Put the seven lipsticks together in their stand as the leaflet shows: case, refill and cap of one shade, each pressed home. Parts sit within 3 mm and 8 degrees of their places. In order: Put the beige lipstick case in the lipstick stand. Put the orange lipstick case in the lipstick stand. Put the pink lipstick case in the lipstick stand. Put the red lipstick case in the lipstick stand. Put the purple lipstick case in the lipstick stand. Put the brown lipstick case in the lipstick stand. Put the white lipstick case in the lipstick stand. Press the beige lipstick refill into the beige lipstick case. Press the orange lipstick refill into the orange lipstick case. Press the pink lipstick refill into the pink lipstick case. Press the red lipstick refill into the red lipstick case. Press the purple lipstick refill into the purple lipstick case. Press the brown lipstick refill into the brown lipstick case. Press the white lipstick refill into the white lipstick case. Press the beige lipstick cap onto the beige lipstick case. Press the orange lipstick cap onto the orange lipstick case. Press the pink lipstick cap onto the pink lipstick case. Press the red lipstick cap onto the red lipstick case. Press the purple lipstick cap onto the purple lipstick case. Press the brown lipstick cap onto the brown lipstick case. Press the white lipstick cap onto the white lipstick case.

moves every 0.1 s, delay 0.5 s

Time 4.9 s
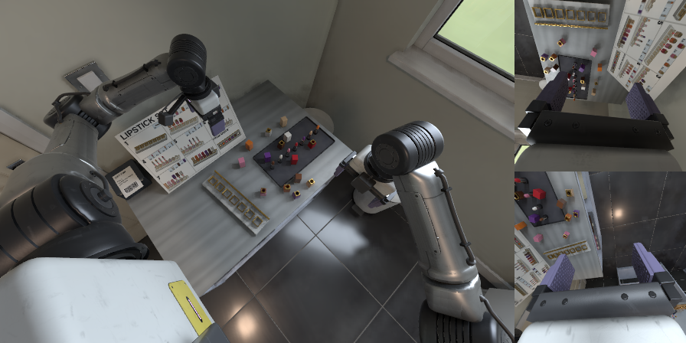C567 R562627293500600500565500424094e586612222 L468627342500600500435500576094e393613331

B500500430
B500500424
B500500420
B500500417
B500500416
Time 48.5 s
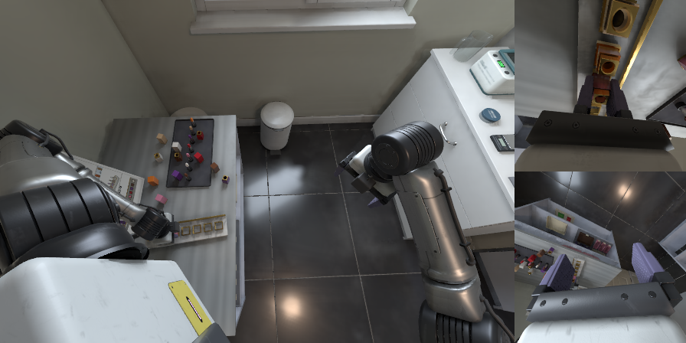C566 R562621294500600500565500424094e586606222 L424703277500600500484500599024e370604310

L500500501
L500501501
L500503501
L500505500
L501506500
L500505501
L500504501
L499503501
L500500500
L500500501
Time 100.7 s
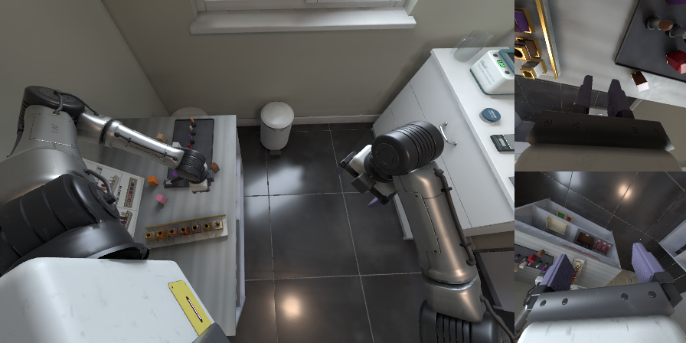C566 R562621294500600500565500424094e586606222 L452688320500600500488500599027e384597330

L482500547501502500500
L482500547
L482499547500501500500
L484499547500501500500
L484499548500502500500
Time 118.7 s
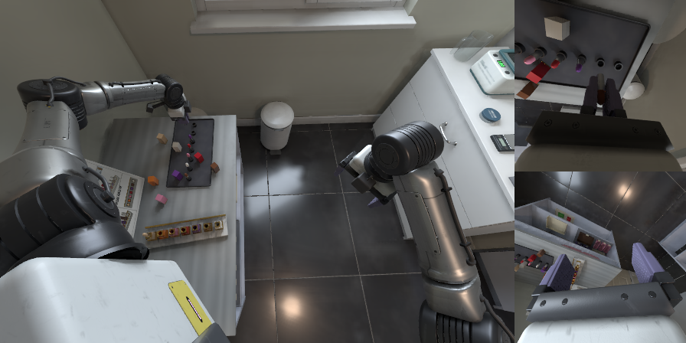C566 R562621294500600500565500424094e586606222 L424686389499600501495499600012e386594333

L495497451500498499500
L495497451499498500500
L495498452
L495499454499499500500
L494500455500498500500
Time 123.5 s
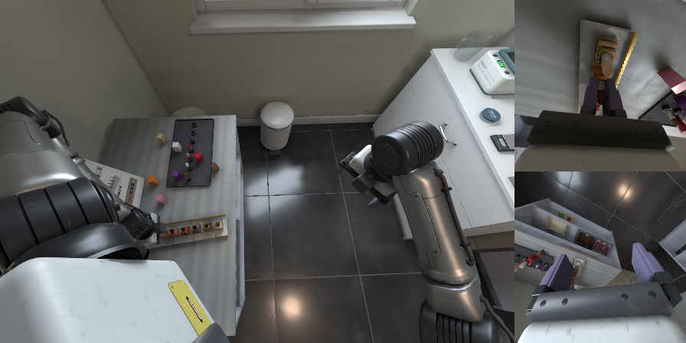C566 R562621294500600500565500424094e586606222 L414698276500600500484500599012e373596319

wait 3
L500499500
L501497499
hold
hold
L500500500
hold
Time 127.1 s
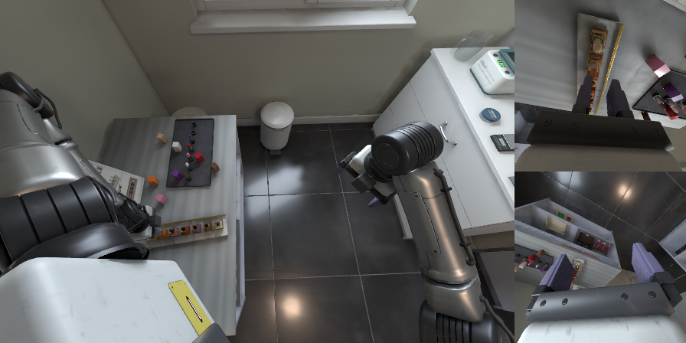C566 R562621294500600500565500424094e586606222 L415686281500600500485500599026e376584327

L510500549500503500500
L509500549
L507500549500502500500
L507501548500502500500
L508502548500502500500
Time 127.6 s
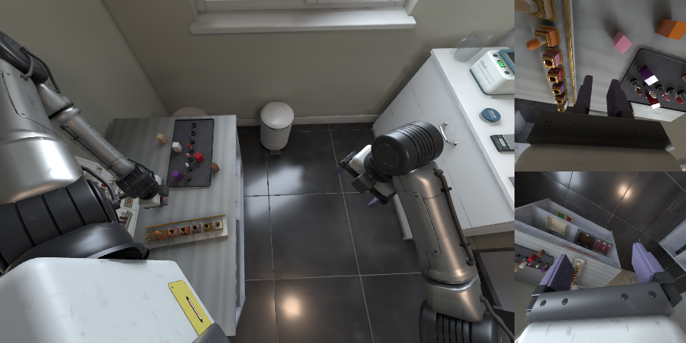C566 R562621294500600500565500424094e586606222 L418684306500600500488500599026e383570335

L509503548501502500500
L509505547501502500500
L508509543500502500500
L506519533500502500500
L504528522
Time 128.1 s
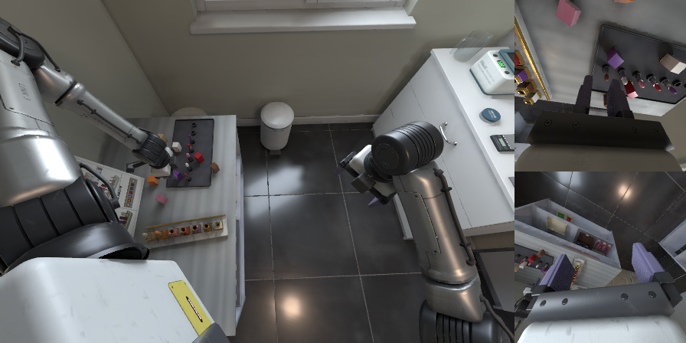C566 R562621294500600500565500424094e586606222 L422684331500600500492500600026e385565337

L502532510
L501531504
L500527501
L499522500
L499516500
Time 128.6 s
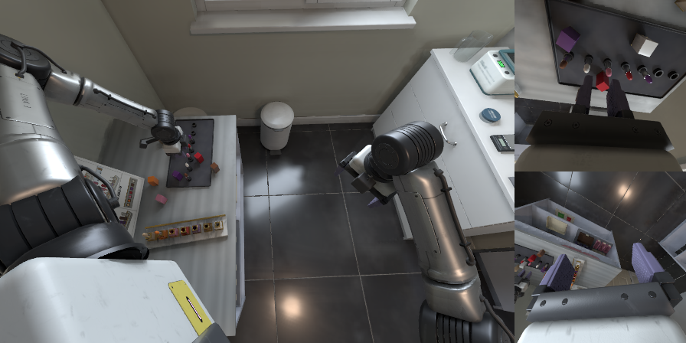C566 R562621294500600500565500424094e586606222 L427688354500600500496500600026e383576334

L500511501
L500506501
L500503501
hold
hold
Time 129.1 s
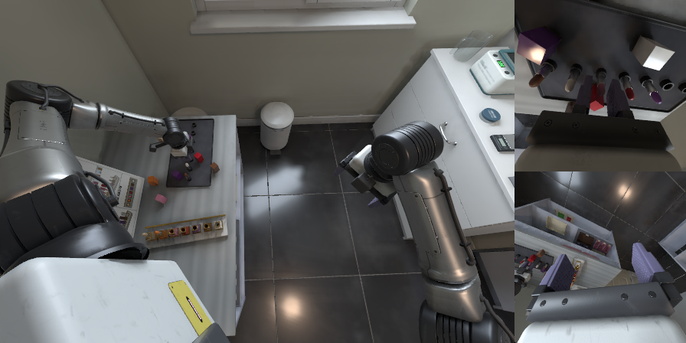C566 R562621294500600500565500424094e586606222 L427703357500600500496500600026e381595328

L500500500500500500483
hold
hold
hold
hold
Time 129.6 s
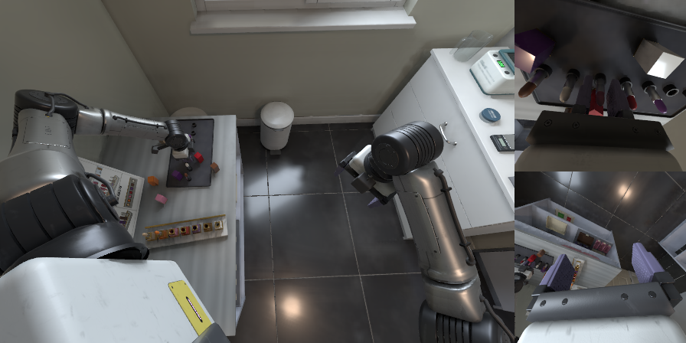C566 R562621294500600500565500424094e586606222 L427706357500600500496500600026e382598327

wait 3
L500500500500500500496
hold
hold
L500496500
L499490500
L499479500
L499470499
L499463494
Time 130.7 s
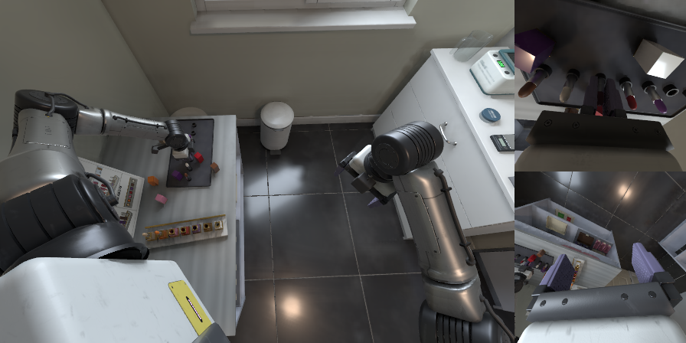C566 R562621294500600500565500424094e586606222 L427706357500600500496500600012e382598327

L499462486
L499472472499499500500
L498485461499498500500
L497496454499498500500
L496500453500498500500
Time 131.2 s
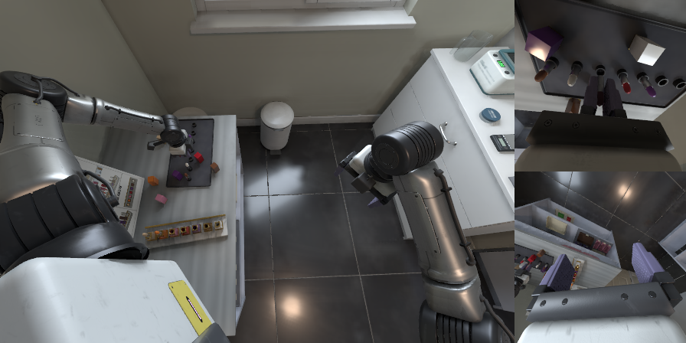C566 R562621294500600500565500424094e586606222 L427696357500600501496499600012e381589330

L497500452500498500500
L498498452500498500500
L499499452499498500500
L499500451499497500500
L498500451
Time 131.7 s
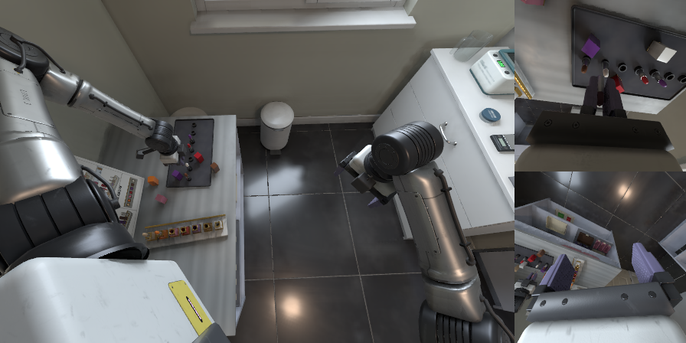C566 R562621294500600500565500424094e586606222 L426686340500600500494500600012e384570336

L498499451500498500500
L498498452500498500500
L498498453500498500500
L498499456500498500500
L498501458500498500500
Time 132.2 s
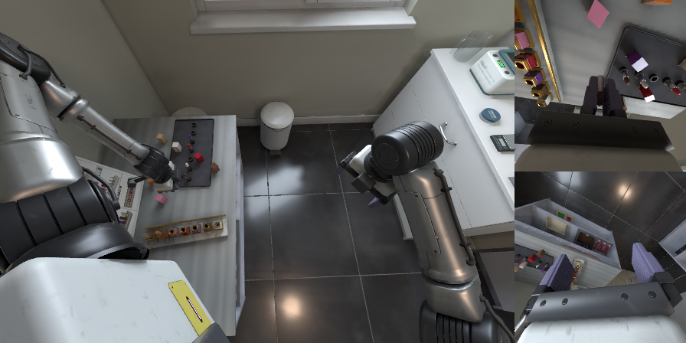C566 R562621294500600500565500424094e586606222 L425686315499600500490500599012e383572335

L498503462500498500500
L498505468
L498508476500499500500
L498510484
L499510492
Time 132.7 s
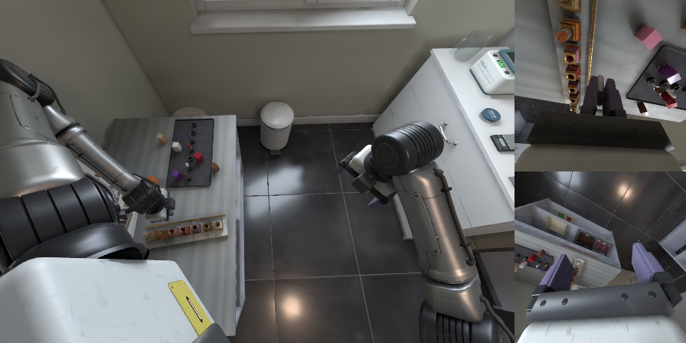C566 R562621294500600500565500424094e586606222 L424685291500600500486500599012e378582329

L500508498
L500506501
hold
L500501500
hold
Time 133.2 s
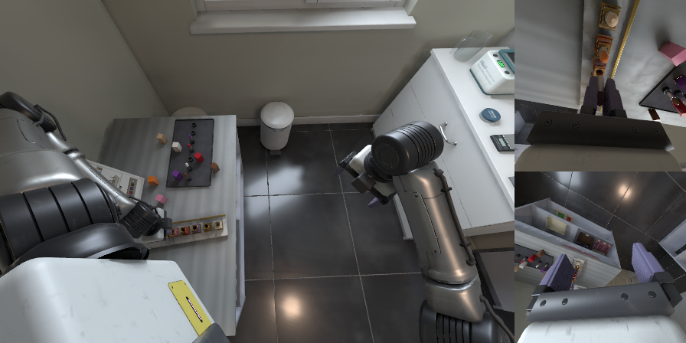C566 R562621294500600500565500424094e586606222 L423689277500600500484500599012e372593320

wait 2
L500501500
L500502500
L501503500
L501503500
L500504500
L500505500
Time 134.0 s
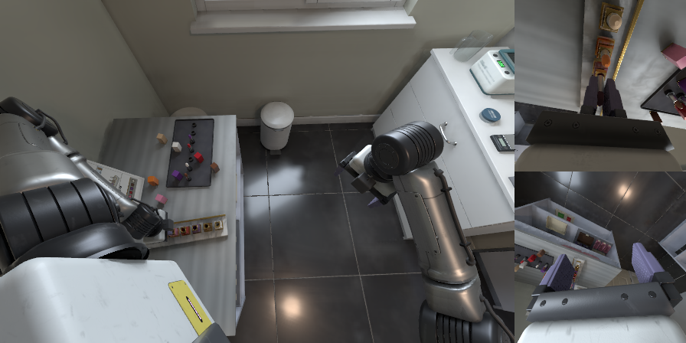C566 R562621294500600500565500424094e586606222 L423691277500600500484500599012e372596318

L500505500
L501506500
L500506500
L500506500
L500505500
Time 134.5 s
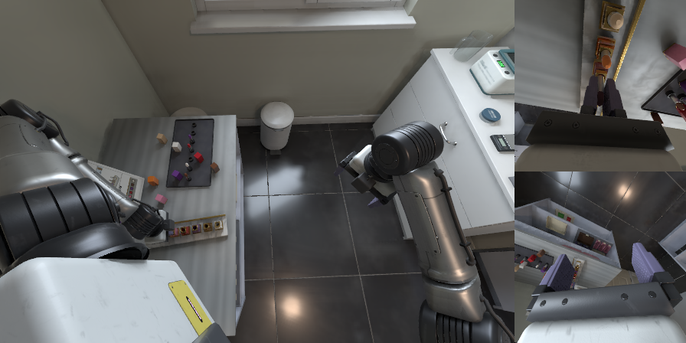C566 R562621294500600500565500424094e586606222 L423693277500600500484500599012e372597317

L500506500
L500506500
L499506500
L499504500
L499503499
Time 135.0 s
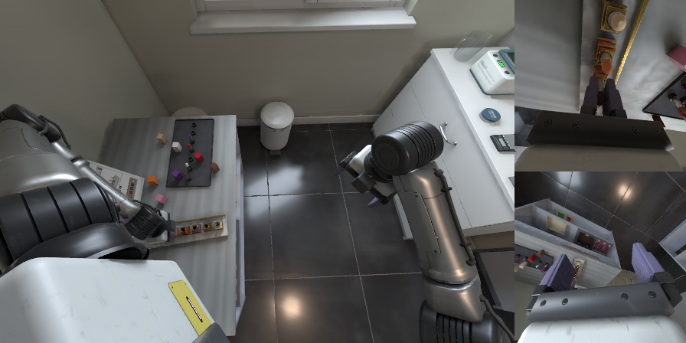C566 R562621294500600500565500424094e586606222 L423696277500600500484500599012e372599316

L499503499
L500500500
hold
hold
L500500500
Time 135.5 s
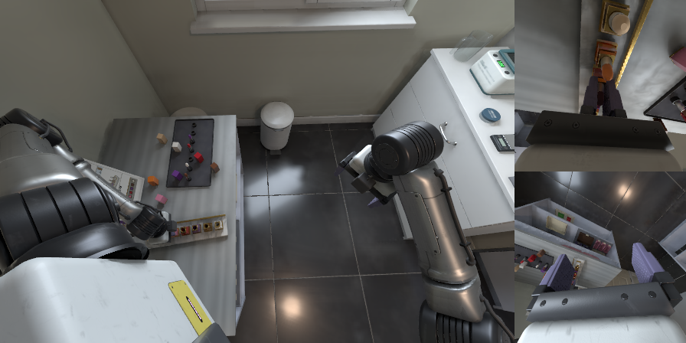C566 R562621294500600500565500424094e586606222 L423698277500600500484500599012e372601315

hold
hold
hold
L499499500
L499497500
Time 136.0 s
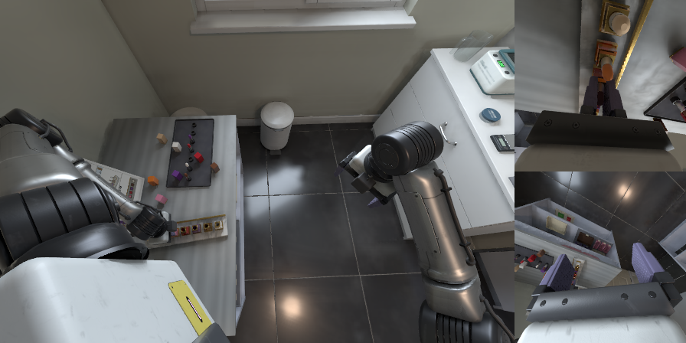C566 R562621294500600500565500424094e586606222 L423698277500600500484500599012e372601315

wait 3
L500502500
L500503501
L500503500
L500502500
L500502500
hold
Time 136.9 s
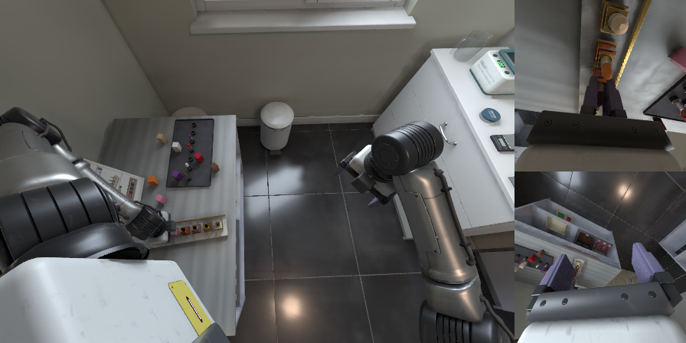C566 R562621294500600500565500424094e586606222 L423697277500600500484500599012e371600315

hold
L500502500500500500514
L500501500
hold
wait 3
L500496501
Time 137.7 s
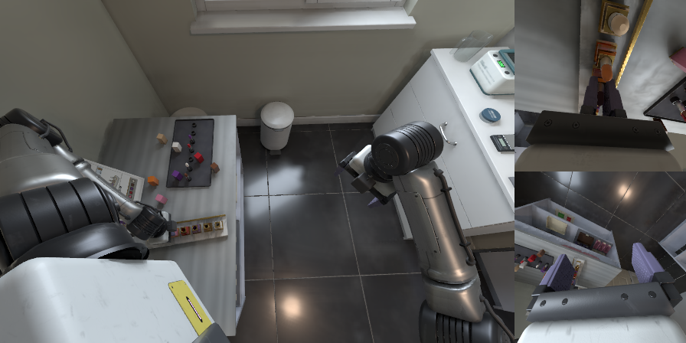C566 R562621294500600500565500424094e586606222 L423698277500600500484500599012e372601315

L500491501
L501482501
L501475502
L502472513
L502474527500501500500
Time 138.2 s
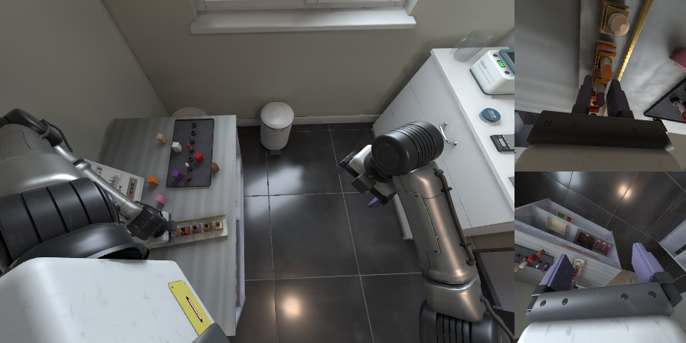C566 R562621294500600500565500424094e586606222 L423698278500600500484500599026e372601315

L502483540
L501492546500502500500
L500499550500502500500
L500501551500502500500
L501501550500502500500
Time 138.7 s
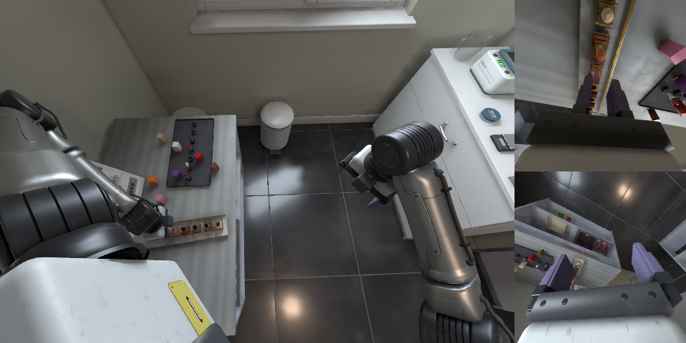C566 R562621294500600500565500424094e586606222 L423687281500600500484500599026e373593320

L502500549500502500500
L502499548500502500500
L502500549500502500500
L502501549500502500500
L503501549
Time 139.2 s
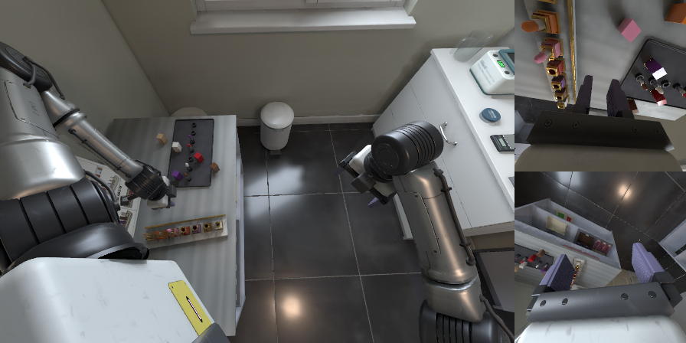C566 R562621294500600500565500424094e586606222 L424685306499600500488500599026e381576333

L503500549500502500500
L503499549
L503499549500502500500
L502501547501502500500
L502505546501502500500
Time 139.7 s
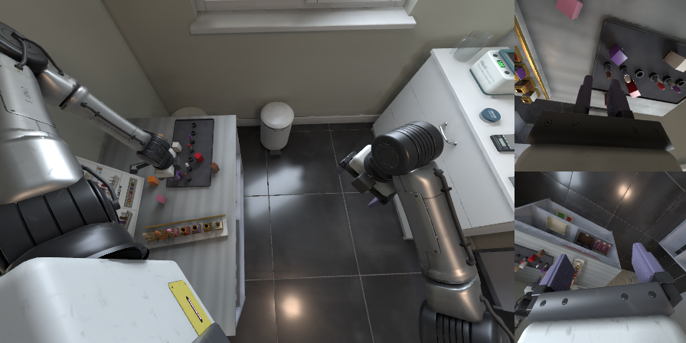C566 R562621294500600500565500424094e586606222 L425685331499600500491500600026e385568337

L502511544500502500500
L503521534500502500500
L504531522
L503535510
L500532503
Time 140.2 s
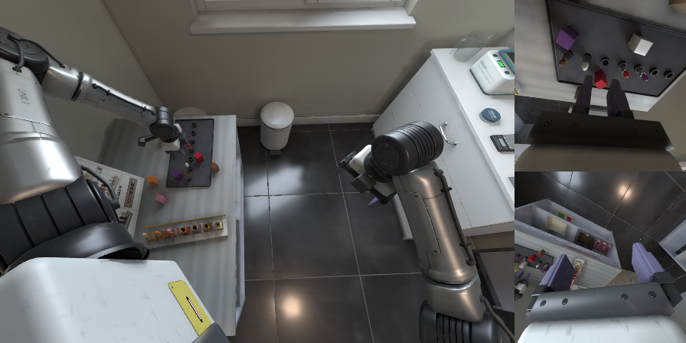C566 R562621294500600500565500424094e586606222 L426685356499600500494500600026e384570336

L499526500
L500521500
L500515500
L500510500
L499505500
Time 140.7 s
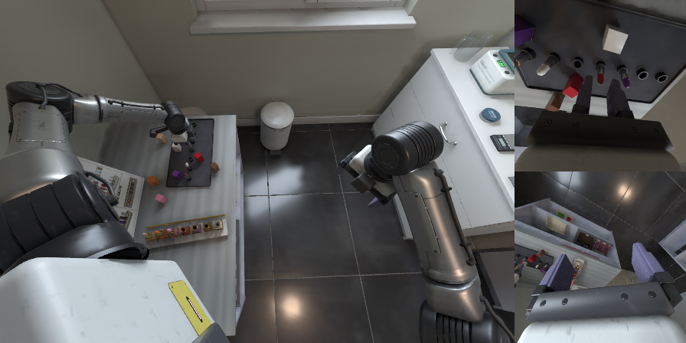C566 R562621294500600500565500424094e586606222 L428698369500600499496501600026e382594329

L500503500
hold
hold
hold
L500500500500500500483
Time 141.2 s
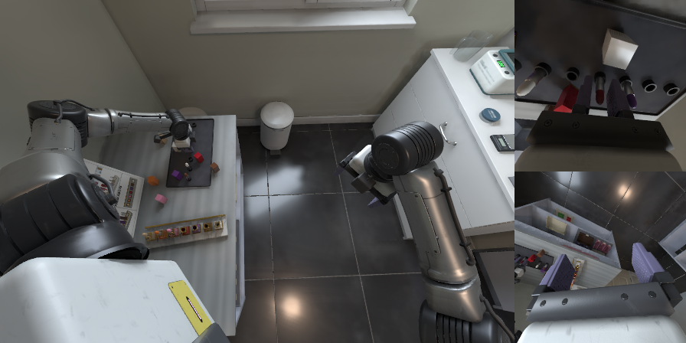C566 R562621294500600500565500424094e586606222 L427706369499600500496500600026e385605326

hold
hold
hold
hold
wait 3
L500500500500500500496
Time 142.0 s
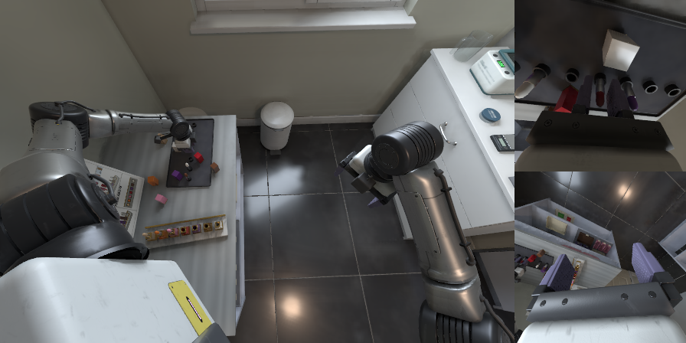C566 R562621294500600500565500424094e586606222 L427707369499600500496500600022e385605326

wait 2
L500495500
L499488500
L499478500
L499470499
L500463493
L501463485
L503473471499499500500
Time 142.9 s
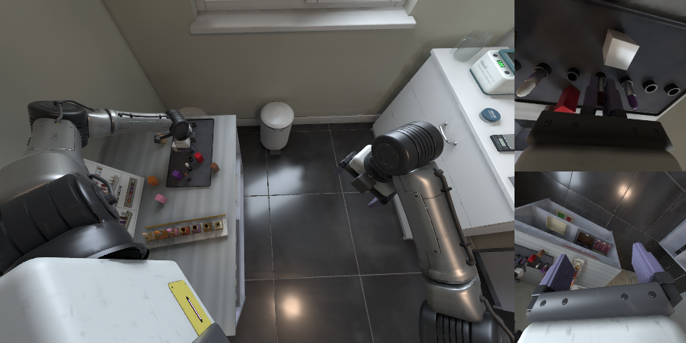C566 R562621294500600500565500424094e586606222 L427705369499600500496500600012e385605326

L505486459499498500500
L505495451499498499500
L504499450500498499500
L503500451500498500500
L504501452499498500500
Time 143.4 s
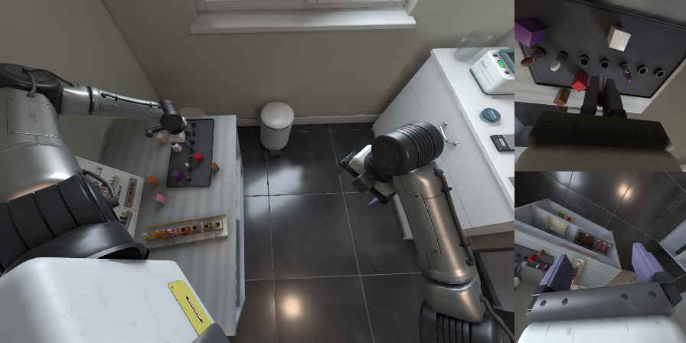C566 R562621294500600500565500424094e586606222 L427689365499600501496499600012e381586331

L503501453499498500500
L501501454500498500500
L501501454500498500500
L503502454500498500500
L504501453500498500500
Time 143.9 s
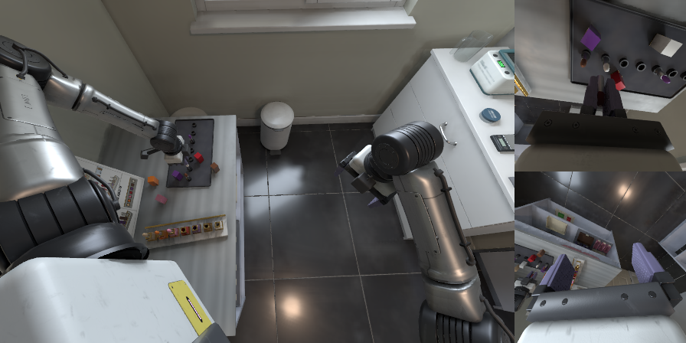C566 R562621294500600500565500424094e586606222 L430687340500600501493499600012e383574335

L505500453500498500500
L504499453499498500500
L504499452499498500500e484529476
L503499454e484529473
L502500458500498500500
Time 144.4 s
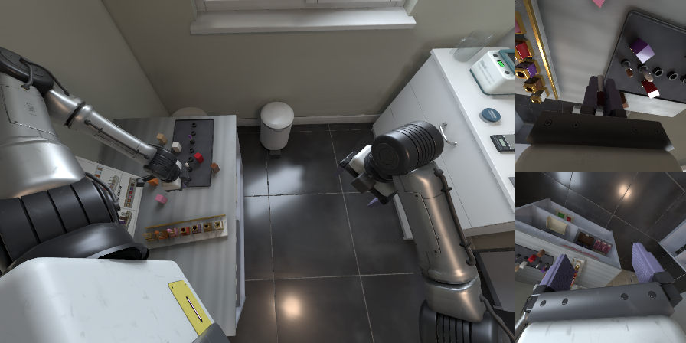C566 R562621294500600500565500424094e586606222 L431687316500600500489500599012e381578332

L502501465
L502503470
L503506477500499500500
L502508484
L501509492
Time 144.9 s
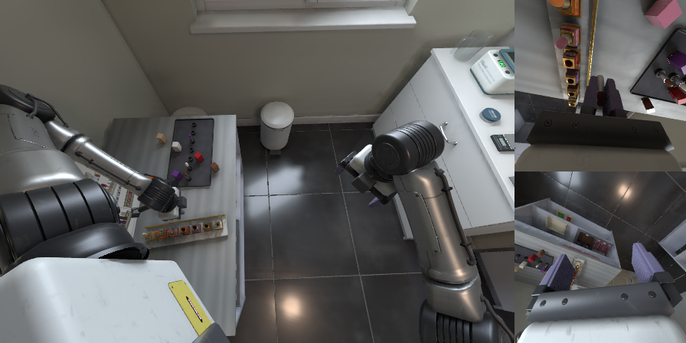C566 R562621294500600500565500424094e586606222 L433687292500600500486500599012e373591322

L500508498
L500506500
L500503500
L500501499
hold
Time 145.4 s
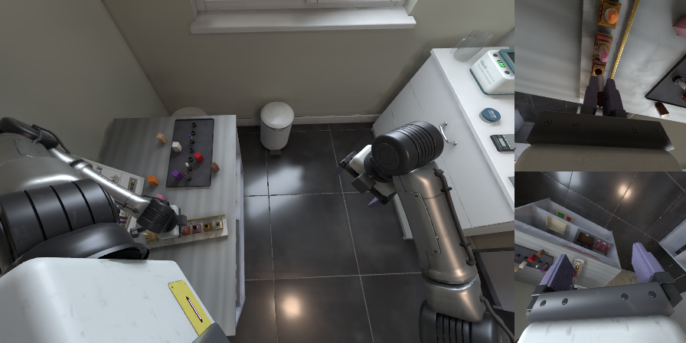C566 R562621294500600500565500424094e586606222 L434690280500600500484500599012e369602311

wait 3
L500501500
L500502500
L500503500
L500503500
L500504500
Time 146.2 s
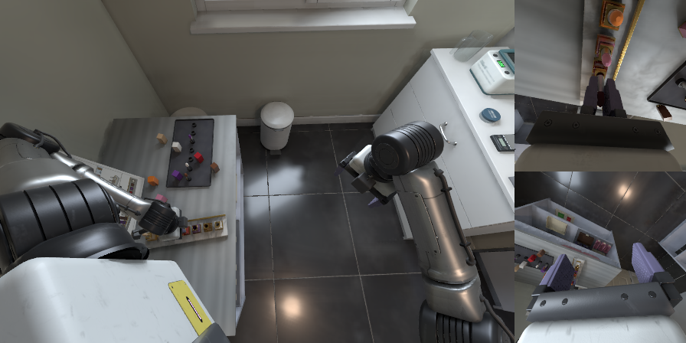C566 R562621294500600500565500424094e586606222 L434692279500600500484500599012e369605309

L500505500
L501506500
L501506500
L500506500
L500506500
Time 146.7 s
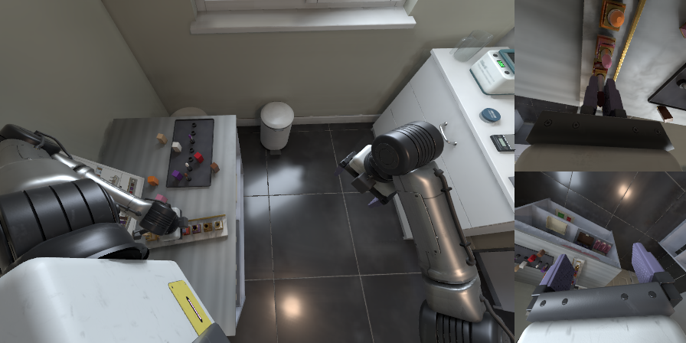C566 R562621294500600500565500424094e586606222 L434693279500600500484500599012e369605308

L500506501
L501506500
L500506500
L500506499
L500505500
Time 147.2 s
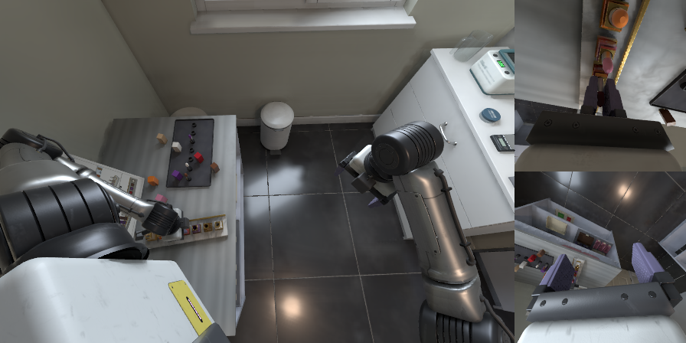C566 R562621294500600500565500424094e586606222 L434696279500600500484500599012e370607307

L500500500
hold
hold
hold
hold
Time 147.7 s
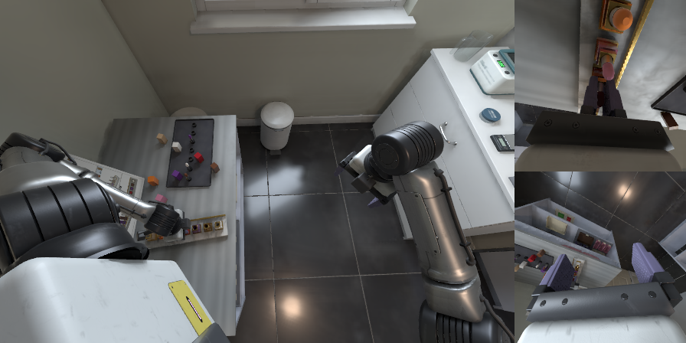C566 R562621294500600500565500424094e586606222 L434699279500600500484500599012e370609305

hold
L501498499
L501497499
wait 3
L500501500
L500502500
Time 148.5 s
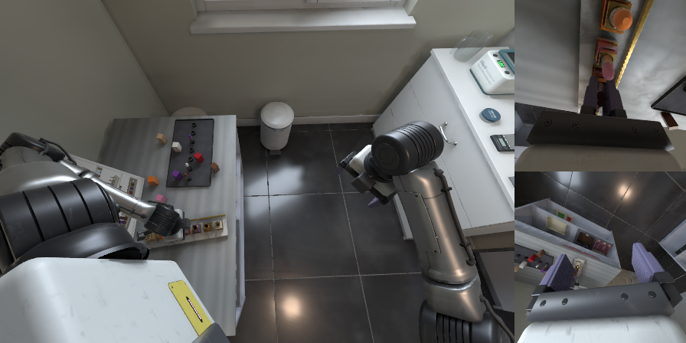C566 R562621294500600500565500424094e586606222 L434699279500600500484500599012e370609305

L500503500
L500503500
hold
hold
L500501500500500500515
L500500500500500500514
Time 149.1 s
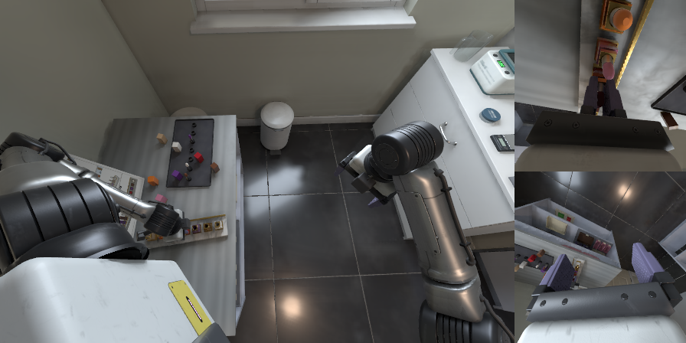C566 R562621294500600500565500424094e586606222 L434699279500600500484500599012e370609305

hold
L500499500
hold
hold
hold
hold
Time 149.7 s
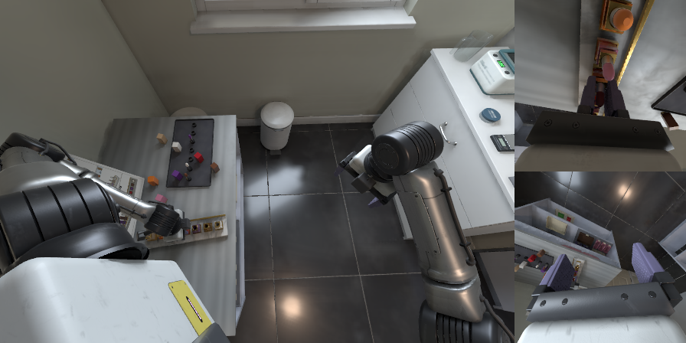C566 R562621294500600500565500424094e586606222 L434699279500600500484500599022e370609305

L500496500
L499491500
L500483501
L500476503
L500471512
L498472524500501500500
L497482537500502500500
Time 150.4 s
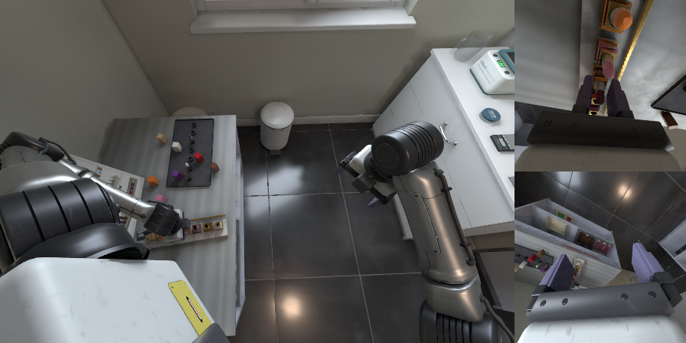C566 R562621294500600500565500424094e586606222 L434698279500600500484500599026e370609306

L496492545500502500500
L496498548
L496499550500502500500
L497500550
L497501551500502500500
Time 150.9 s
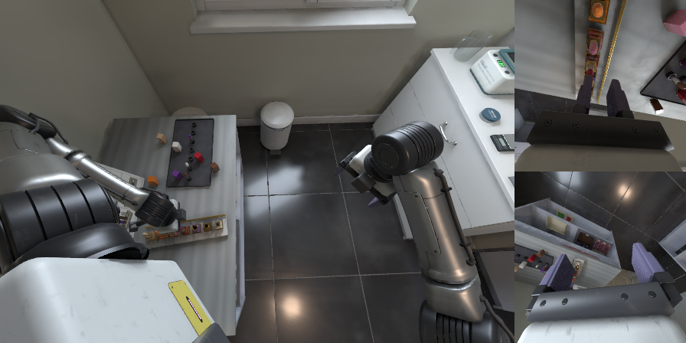C566 R562621294500600500565500424094e586606222 L433685286500600500485500599026e371598315

L497500549
L497499549500502500500
L497499549
L497499549501502500500
L496500549501502500500
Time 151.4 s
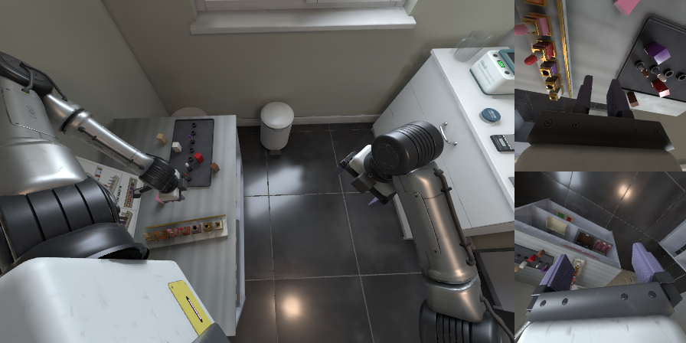C566 R562621294500600500565500424094e586606222 L432684311500600500488500599026e379579331

L496500550500502500500
L496499550500502500500
L496498549
L496499548500502500500
L497501548500502500500
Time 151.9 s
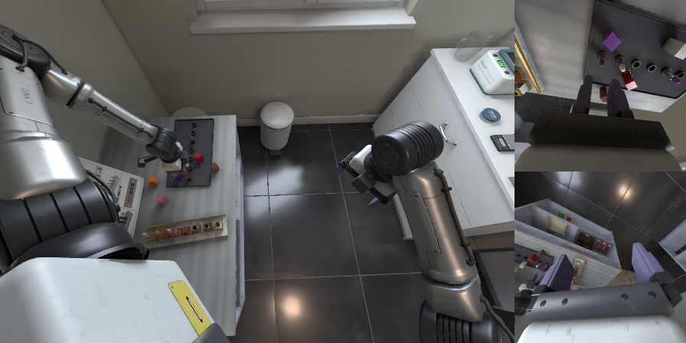C566 R562621294500600500565500424094e586606222 L430684337500600500491500600026e385569337

L497505548
L496511546501502500500
L495522535
L497532523
L500535509
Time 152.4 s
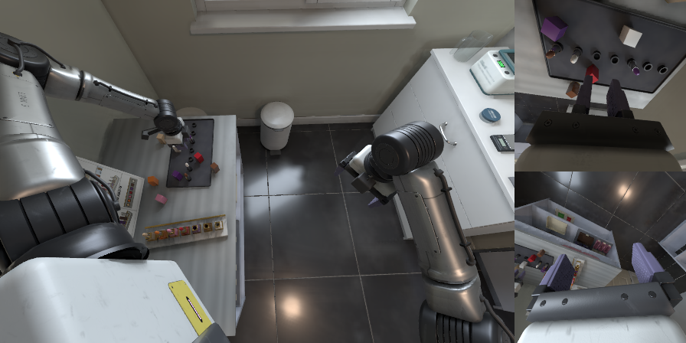C566 R562621294500600500565500424094e586606222 L428683362500600499494501600026e384573336

L502531502
L502525500
L502521500
L502516500
L501512500
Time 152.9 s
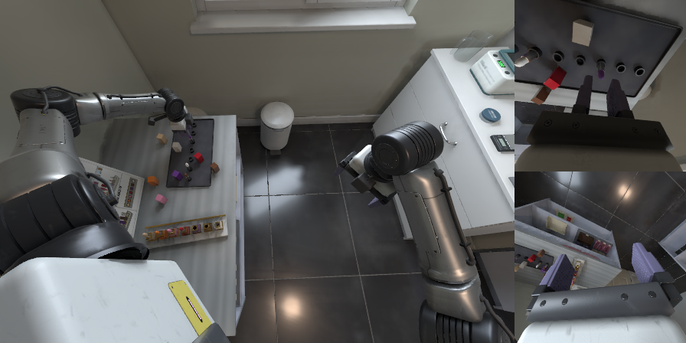C566 R562621294500600500565500424094e586606222 L426693380501600499496501600026e383598329

L500507500
L500504500
hold
hold
L500500500500500500483
